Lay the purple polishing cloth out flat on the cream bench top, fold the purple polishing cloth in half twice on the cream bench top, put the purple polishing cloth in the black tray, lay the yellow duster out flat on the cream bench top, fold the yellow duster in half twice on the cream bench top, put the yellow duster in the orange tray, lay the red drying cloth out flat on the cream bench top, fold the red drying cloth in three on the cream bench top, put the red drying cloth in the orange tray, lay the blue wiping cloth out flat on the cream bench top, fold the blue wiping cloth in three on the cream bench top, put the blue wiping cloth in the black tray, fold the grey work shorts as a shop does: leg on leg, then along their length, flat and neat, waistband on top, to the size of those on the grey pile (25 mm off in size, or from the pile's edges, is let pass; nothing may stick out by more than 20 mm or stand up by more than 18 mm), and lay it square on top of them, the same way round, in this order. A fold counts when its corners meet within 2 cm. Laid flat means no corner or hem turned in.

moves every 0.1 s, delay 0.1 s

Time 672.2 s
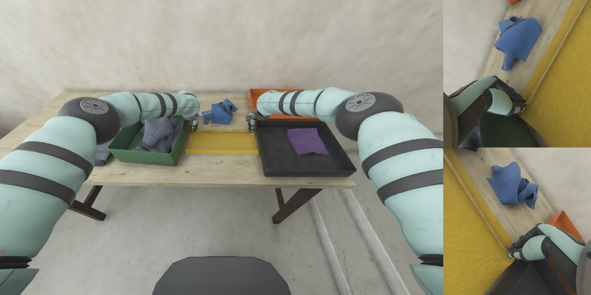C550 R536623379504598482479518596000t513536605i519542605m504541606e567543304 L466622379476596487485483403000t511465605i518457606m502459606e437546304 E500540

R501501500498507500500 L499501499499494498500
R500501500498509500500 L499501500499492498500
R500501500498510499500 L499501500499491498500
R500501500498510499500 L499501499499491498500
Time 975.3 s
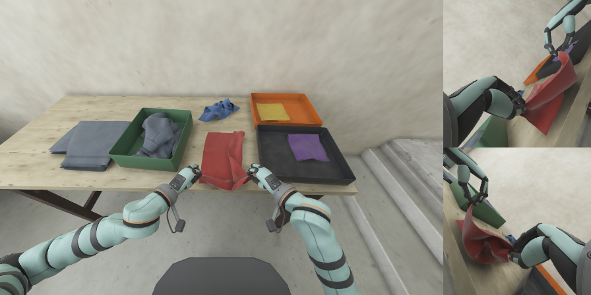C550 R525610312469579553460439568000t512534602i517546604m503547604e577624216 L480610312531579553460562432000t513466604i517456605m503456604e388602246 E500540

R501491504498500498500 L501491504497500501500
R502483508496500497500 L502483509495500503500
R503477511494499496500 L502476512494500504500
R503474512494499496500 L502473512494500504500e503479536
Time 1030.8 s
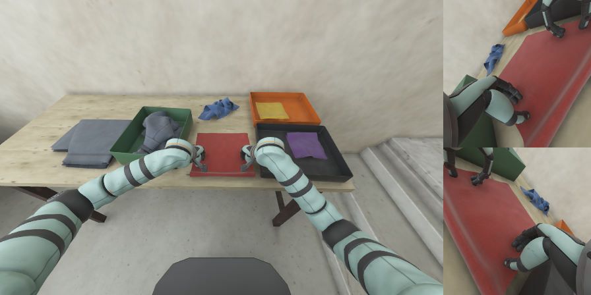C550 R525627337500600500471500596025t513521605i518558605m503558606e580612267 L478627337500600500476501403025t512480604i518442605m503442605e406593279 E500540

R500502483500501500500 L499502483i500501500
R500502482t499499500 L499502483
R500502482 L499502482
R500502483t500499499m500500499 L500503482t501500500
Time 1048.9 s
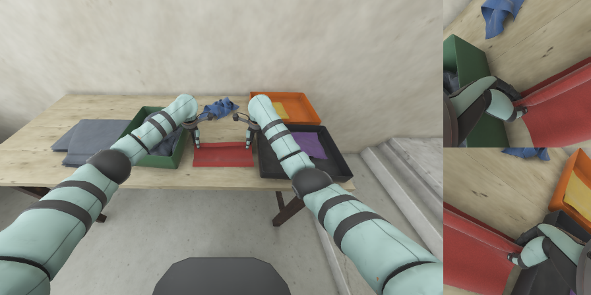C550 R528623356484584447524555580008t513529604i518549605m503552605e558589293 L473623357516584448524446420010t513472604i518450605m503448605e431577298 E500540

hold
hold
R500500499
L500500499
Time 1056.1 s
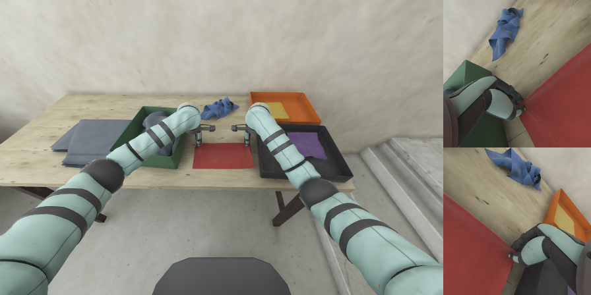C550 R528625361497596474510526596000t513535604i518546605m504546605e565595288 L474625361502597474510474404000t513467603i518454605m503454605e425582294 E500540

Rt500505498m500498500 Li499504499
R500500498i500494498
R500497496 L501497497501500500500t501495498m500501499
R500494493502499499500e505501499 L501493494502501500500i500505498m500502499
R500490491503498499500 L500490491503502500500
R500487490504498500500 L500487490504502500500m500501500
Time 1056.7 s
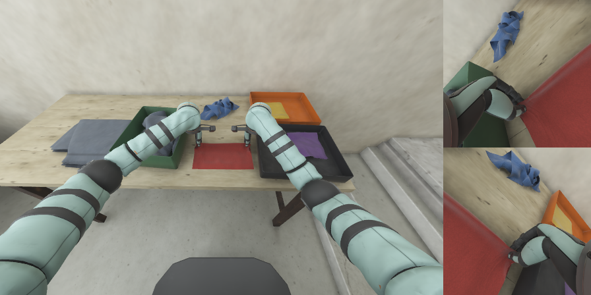C550 R528623359498597476509524597000t513534604i518545605m504545605e566596287 L474623360502597476509476403000t513467603i518455605m503456604e424582294 E500540

R500486489504498500500 L500486489504502500500
R500486488504497499500 L501486488504502500500
R500487487504497499500 L501487487504503500500
R500488487504497500500 L500488487504503500500
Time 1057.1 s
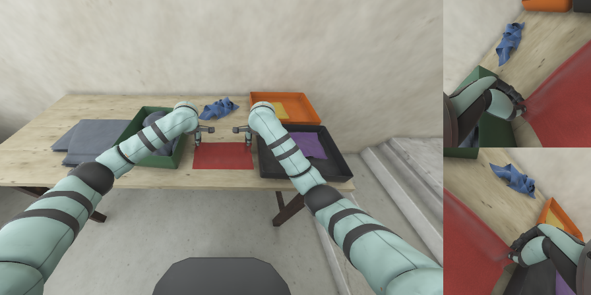C550 R528617355500598482505518598000t513534604i518545605m504545605e568598285 L475616355501599483505483402000t513467603i518455605m503456604e419582292 E500540

R500489486505497500500 L500489486505503500500
R500491485505497500500 L500490485505503500500
R500491485505496500500 L500490485505503500500
R500490485505496500500 L499491486505504500500
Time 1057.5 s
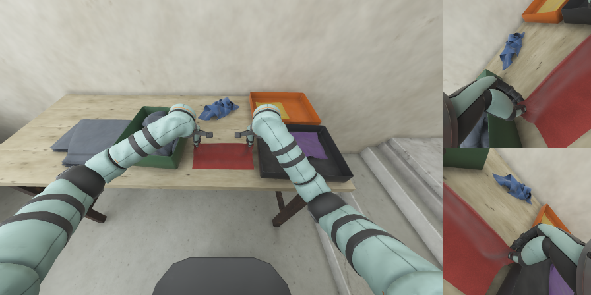C550 R528612349500600490500510600000t513534604i518545605m504545605e571602282 L475611349500600491500491400000t513467603i518455605m503456604e414583290 E500540

R500491484505496500500 L500492484505504500500
R500493483505496500500 L500493483505504500500
R500495482505496500500 L500494483505504500500
R500496482506496500500 L500496482506504500500
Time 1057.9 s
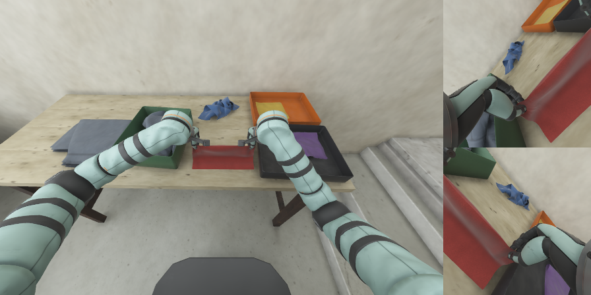C550 R528608342501600499494501600000t513534604i518545605m504545605e574605278 L475607343500600500494500400000t513467603i518455605m503456604e409584287 E500540

R500497482506496500500 L500496482506505500500
R500497483505496501500 L499497483505505500500
R500497486504496501500 L500497486504503499500
R500498490503497500500 L500499490503502499500
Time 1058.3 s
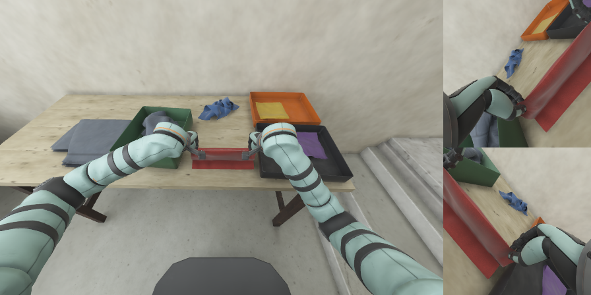C550 R528606335500600508488492599000t513534604i518545605m504545605e578608272 L474605336501600509488509401000t513467603i518455605m503456604e404585284 E500540

R500500495 L500500495
R500501498
hold
hold
R500500499 L500500499
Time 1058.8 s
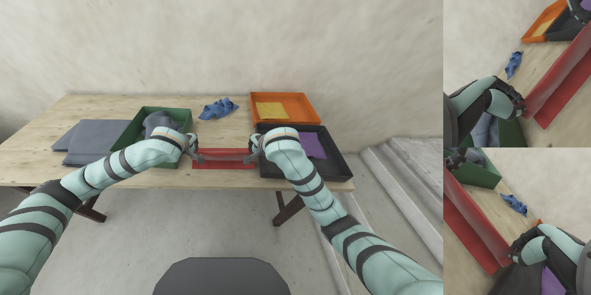C550 R528605334500600510486490599000t513534604i518545605m504545605e579609271 L475605334502599511486511402000t513467603i518455605m503456604e403586282 E500540

R500498496500498500500 L500499496500502500500
R500497492499496500500 L500497492499504501500
R500495488499495500500 L500495487499505501500
R500494486499494500500 L500493485498506500500
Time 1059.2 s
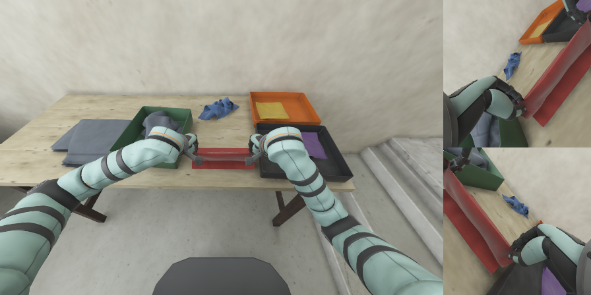C550 R528604331499600509482491598000t513534604i518545605m504545605e579609270 L475604332501600510482510402000t513467603i518455605m503456604e402585282 E500540

R500493485498493500500 L500492485498507500500
R501493485498492500500 L500494485498508501500
R501498484497492499500 L500499484497508501500
R500503484496493499500 L500503483497508501500
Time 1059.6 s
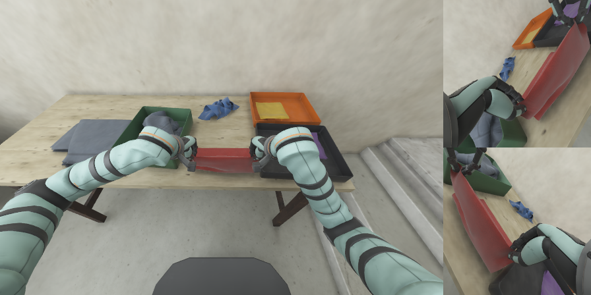C550 R528601325499600506471493595000t513534604i518545605m504545605e581609270 L475601325501600507471507404000t513467603i518455605m503456604e399583281 E500540

R499505483496493499500 L500504483496507501500
R500505483496492499500 L501505484496507501500
R500507484497493499500 L501507484497507501500
R500509485497495499500 L501509484497506501500
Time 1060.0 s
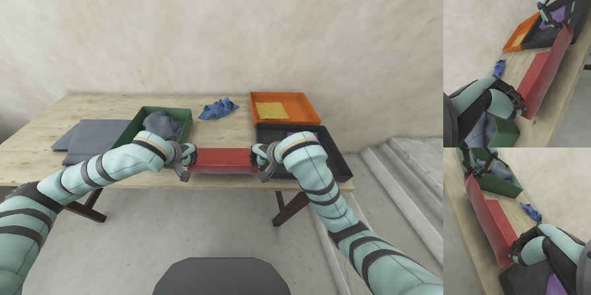C550 R528603318500600501460499592000t513534604i518545605m504545605e583610268 L475603318500600502461502408000t513467603i518455605m503456604e396583279 E500540

R500510485497495499500 L500510484497505501500
R500510486498495499500 L500510485498504501500
R501509489499497499500 L500508488499503501500
R501506492499498499500 L500506491499502501500
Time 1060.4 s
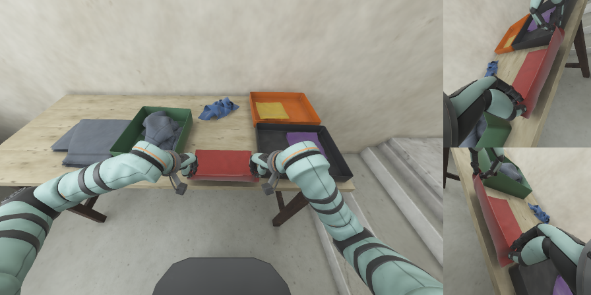C550 R528607312502600498454503589000t513534604i518545605m504545605e585611264 L475607312499600498454498411000t513467603i518455605m503456604e394584277 E500540

R500503495499499500500 L500504495
hold
hold
hold
R501501503501501500500 L500500503
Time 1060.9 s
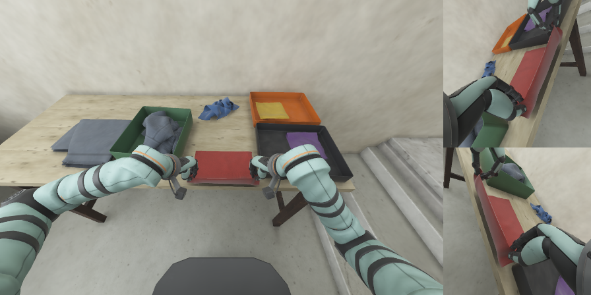C550 R528608310502600497453504588000t513534604i518545605m504545605e586612262 L475608310498600497453497412000t513467603i518455605m503456604e394585276 E500540

R501502508501502500500 L500501508501498499500
R501503512501504501500 L500502512501496499500
R500503515502505501500 L499502515502496499500
R500501516502505501500 L499500516502495499500
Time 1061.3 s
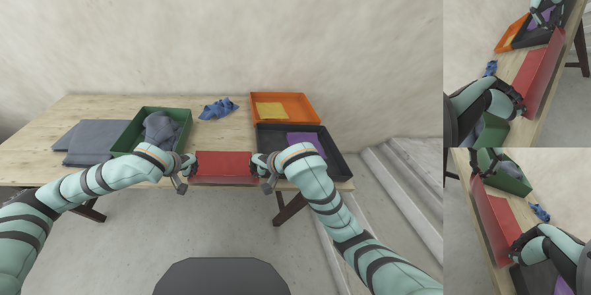C550 R529608314501600498456503590000t513534604i518545605m504545605e585612263 L475608314499600498456498410000t513467603i518455605m503456604e395585276 E500540

R500499516501506500500 L499499516501494499500
R500498517501507500500 L500498516501493500500
R500497516501507500500e491497509 L500497517500493500500
R501497516501507500500 L500497517500493500500
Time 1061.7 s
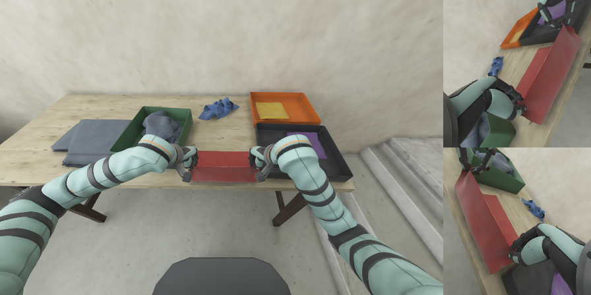C550 R528608321500600499464501593000t513534604i518545605m504545605e583611266 L474608321500600500464500407000t513467603i518455605m503456604e397585278 E500540

R500498516500507500500 L500498515500493500500
R500500517499507500500 L500501516500493500500
R500502517499506500500 L500503517499494501500
R500503516498506499500 L500504517498494501500
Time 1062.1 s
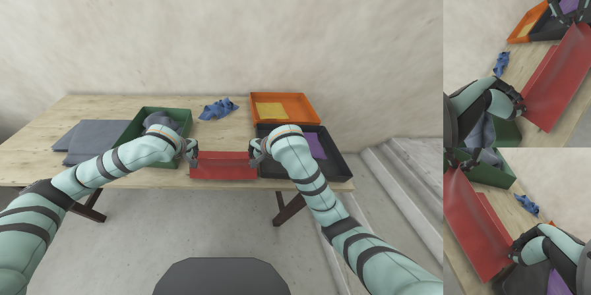C550 R529607329501600498475502597000t513534604i518545605m504545605e579609271 L474607329500600499474499403000t513467603i518455605m503456604e400584282 E500540

R500504516498506499500 L500504516498493500500
R500504517498506500500 L501504516498493500500
R500505517498507500500 L501503517498494501500
R500506516498507499500 L500505516497494501500
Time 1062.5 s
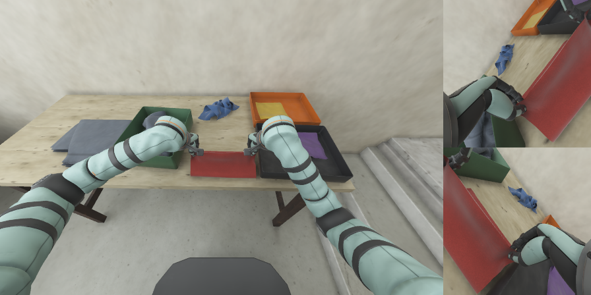C550 R528609337501600494484506598000t513534604i518545605m504545605e576607275 L474609337500600495484495401000t513467603i518455605m503456604e405583285 E500540

R500509515497506499500 L500508515496494500500
R501511514496506500500 L500510514496494500500
R500512513495507500500 L501511513495494500500
R500512513495507500500 L500511513495493501500
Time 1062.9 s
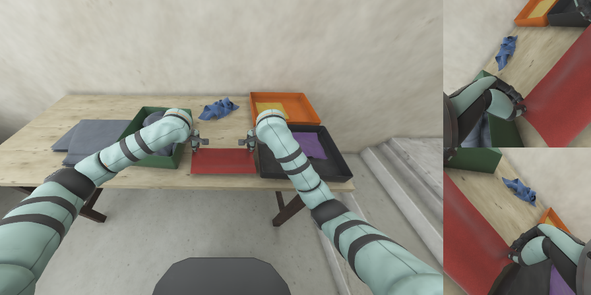C550 R529612344501599488494512599000t513534604i518545605m504545605e573604279 L474612344500599488493488401000t513467603i518455605m503456604e410582288 E500540

R500511512495506500500 L500511512495493501500
R500509509496505500500 L500509510496495500500
R500506507497503500500 L501507507498497500500
R500503503499502500500 L500504503499498500500
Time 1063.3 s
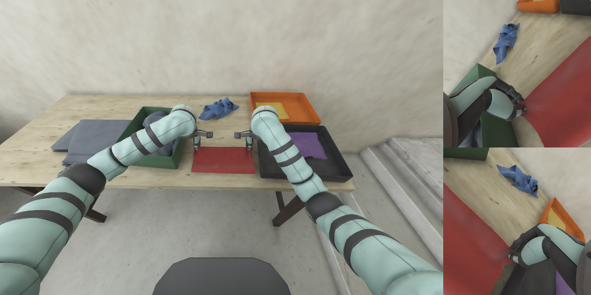C550 R528617349500598480503520598000t513534604i518545605m504545605e569602282 L474616349501598480503480402000t513467603i518455605m503456604e415582291 E500540

R500501500
hold
hold
hold
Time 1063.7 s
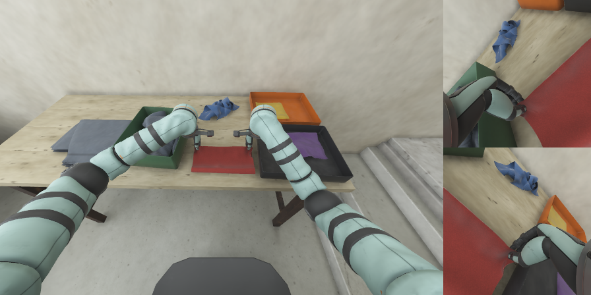C550 R528618350499598479505521598000t513534604i518545605m504545605e568601283 L474617350501598479505479402000t513467603i518455605m503456604e416582291 E500540

R500502499499501500500 L500502500499499500500
R500504500497502500500 L500504501497498500500
R500505501495502501500 L500506502496497500500
R500507501494503501500 L500507503495496499500
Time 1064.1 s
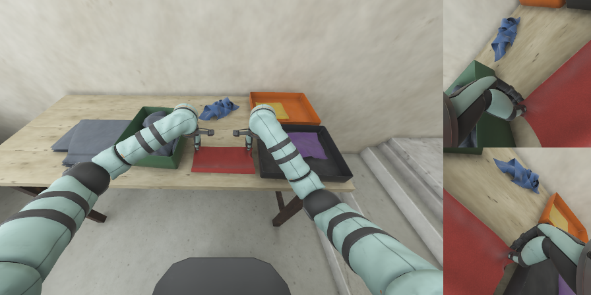C550 R528619351498597475507525597000t513534604i518545605m504545605e568601283 L474618351502597476507476403000t513467603i518455605m503456604e417582292 E500540

R501508501494504500500 L500508503494496499500
R500508501493504500500 L499509503493496499500
R499507501492504501500 L499509504492496499500
R500507502492504502500 L500508504492496499500
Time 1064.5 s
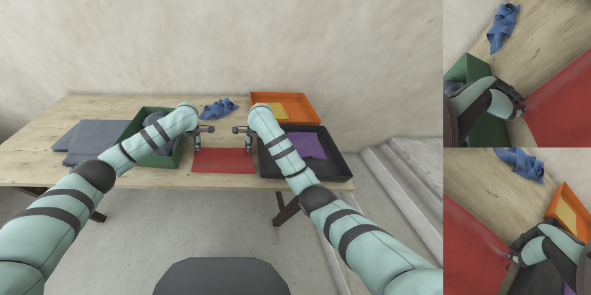C550 R528622351496594465512535593000t513534604i518545605m504545605e565599285 L474622352505594466512465407000t513467603i518455605m503456604e420581293 E500540

R501507501493503501500 L500507503494497499500
R500505500495502500500 L500505501495498499500
R500503500
hold
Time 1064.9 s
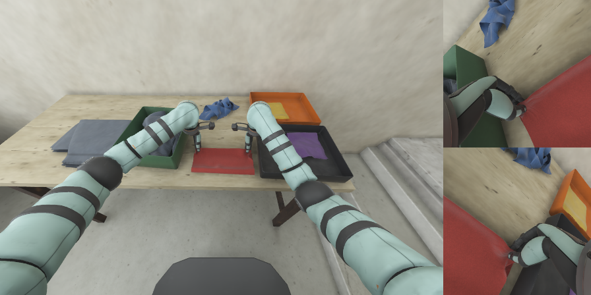C550 R528624351493590456515544588000t513534604i518545605m504545605e562597287 L474624353508590457515456411000t513467603i518455605m503456604e424580295 E500540

R500500499
hold
hold
R500500501500500501500t500504499i499497499m500500499 L500501501t500496499i499503499m500499500
R501500503t500497500i500503500m500506500 L499501502500500501500t500503500i500496500m500493501
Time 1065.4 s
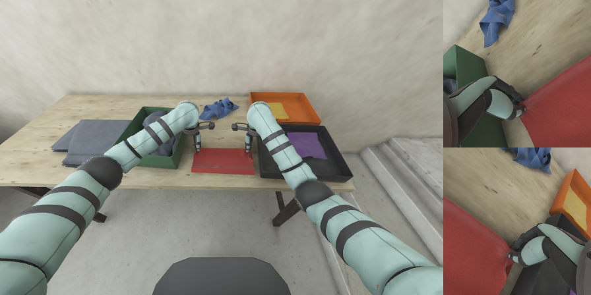C550 R528624352493590457515544589000t513534604i518545605m504545605e562596287 L474624354508590457515457411000t513467603i518455605m503456604e425580295 E500540

R501500503t500489501i500511500m500512501 L500500502t500510501i500489501m500488501
R500499503t500486501i500513500m500513501 L500500501t500513501i500487501m500487501
L500500500
hold
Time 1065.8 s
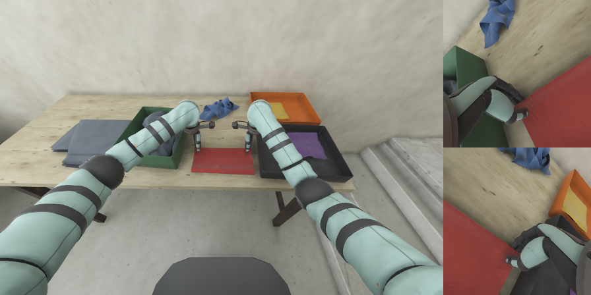C550 R528624353492590456515544588020t513523605i518556605m504557605e562595288 L474624355507590457516457411021t513477604i518444606m503443605e426580295 E500540

R501501499m500501500
L500501499
R500500499 L500500500
R500497500 L500497500
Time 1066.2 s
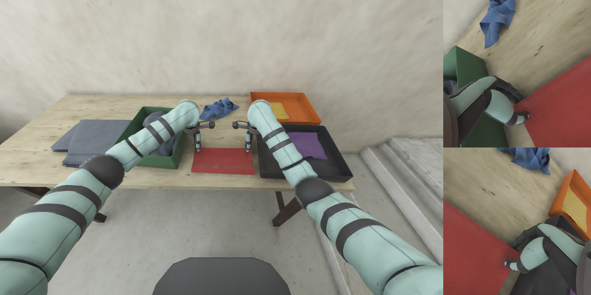C550 R528624354492590456515544588026t513520605i518559605m504559605e562595288 L474624355507590457516457411026t513480604i518441606m503441605e426580295 E500540

R500494501502499500500 L500492501501501500500
R500489501503499500500 L500488502503502500500
R500485501504498499500 L500485502504502501500
R500484500506497499500 L500484501505503501500
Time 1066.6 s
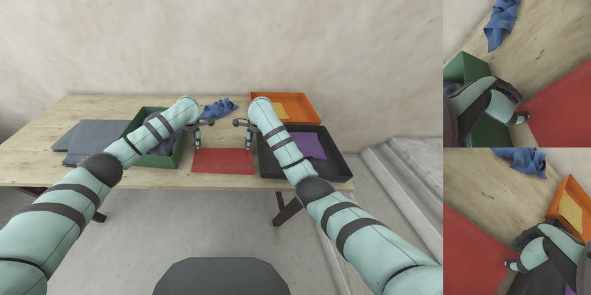C550 R528620354493591459514541590027t513520605i518559605m504559605e562594289 L474620356506591460514459410027t513480604i518441606m503441605e425578296 E500540

R500485498507496499500 L501485498507504500500
R500486494509494499500 L501485493510506500500
R500486491512492499500 L500485489511508501500
R499486489512491500500 L501486488512509501500
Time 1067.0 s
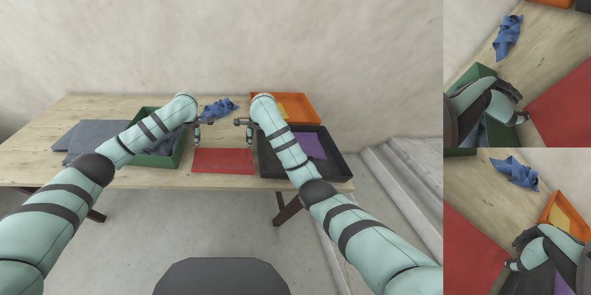C550 R529614354497596471507529595027t513520605i518559605m504559605e564596288 L474613355503596472507471404027t513480604i518441606m503441605e421577295 E500540

R500487489511492500500 L501488489512508500500
R500490491510494499500 L500491491509507500500
R500493494507495499500 L500493493506505500500
R500497496503497500500 L500497496503502500500
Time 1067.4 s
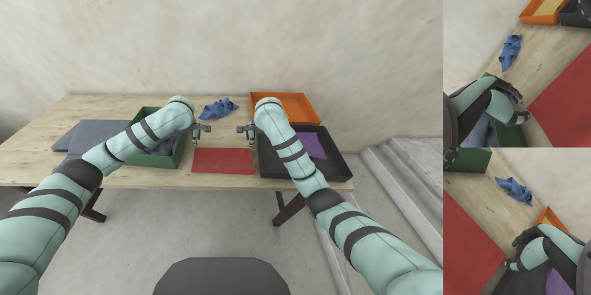C550 R528608350501599488496512599027t513520605i518559605m504559605e569600284 L474608351499599487496487401027t513480604i518441606m503441605e414579292 E500540

L500500498
L501501499500500500500
hold
L500500499
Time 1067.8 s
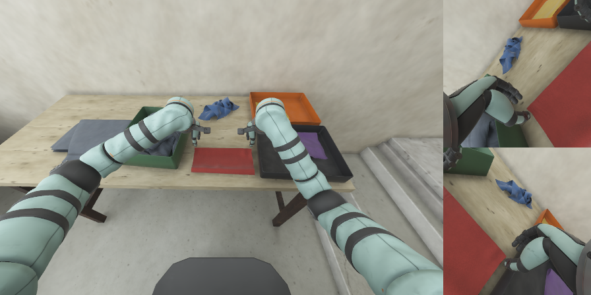C550 R528608350501599489495511599027t513520605i518559605m504559605e570600283 L475608351499599489495489401027t513480604i518441606m503441605e413579291 E500540

hold
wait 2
R501505500501500500500t500506500i500495500m500495500 L499505500501500500500t500495500i500507500m500506500
R501510501502500500500i500490500 L498509501502500500500
R502514501502500500500t500506500i500495500m500495500 L498514502503500500500t500495500i500507499m500506499
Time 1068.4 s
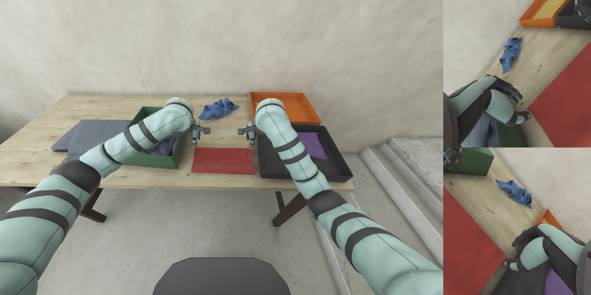C550 R529608350501599489495511599024t513521605i518558605m504558605e571601283 L474608351499599489495489401024t513479604i518443606m503442606e413579291 E500540

R503517501503500500500t500505500i500495500m500495500 L498518502503500500500t500496500i500505499m500506499
R503519502503500500500t500504500i500497500m500495500 L498520503503500500500t500497500i500503500m500504500
R503519502503500500500t500504499i500496499m500499499 L497519503504500500500t500496500
R503516501503500501500t500501500i500499500m500498500 L497517502t500498500i500501500
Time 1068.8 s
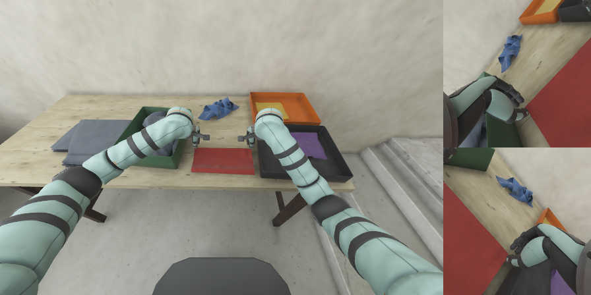C550 R529616351501600493495507600010t513528605i518550606m504551605e573603280 L473615353499600493495493400011t513474604i518450605m503450605e412583289 E500540

R502514500502499501500 L498515501502501500500t500494498i500505498m500502499
R501512499 L499512500t500499500i500501500m500501500
R501510499 L499510500i500499500m500499500
R500510499 L499509499t500501501m500499501
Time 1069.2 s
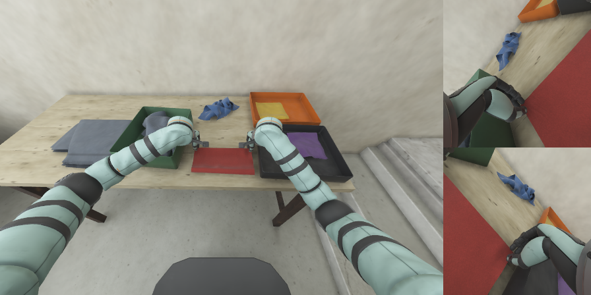C550 R530622352500600496494504600008t513529605i518549605m504549605e576605277 L472622354499600497494496400004t513469604i518453605m503452605e412587287 E500540

R500510499 L500509499
R500508499 L501508499
R500505499 L501507499m500498501
R500503499 L500505499
